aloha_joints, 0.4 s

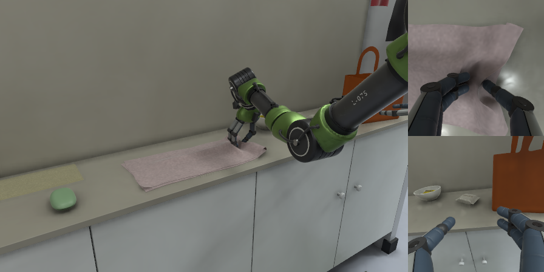R joints 57 -6 117 83 -101 29, 480 -431 112, 97 0 -24, 0 -100 0, 72, tips 0 -45 145, 12 44 147, -12 44 147. L joints -8 37 73 28 -95 98, 713 114 28, 21 19 -96, 0 -98 -19, 21, tips 0 20 145, 12 -19 147, -12 -19 146. Torso joints 556. Camera -109 766 436, 80 -49 -35, -53 -85 -1
[-0.134, 0.639, 1.283, 0.482, -1.652, 1.719, 0.17, 0.000, 0.020, 0.145, 0.012, -0.019, 0.147, -0.012, -0.019, 0.146, 0.999, -0.098, 2.043, 1.451, -1.767, 0.506, 0.57, 0.000, -0.045, 0.145, 0.012, 0.044, 0.147, -0.012, 0.044, 0.147, 0.556]

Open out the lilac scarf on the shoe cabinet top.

[-0.109, 0.637, 1.305, 0.575, -1.654, 1.728, 0.19, 0.000, 0.022, 0.145, 0.012, -0.020, 0.146, -0.012, -0.021, 0.147, 0.999, -0.098, 2.043, 1.451, -1.767, 0.506, 0.57, 0.000, -0.045, 0.145, 0.012, 0.043, 0.147, -0.012, 0.044, 0.147, 0.556]
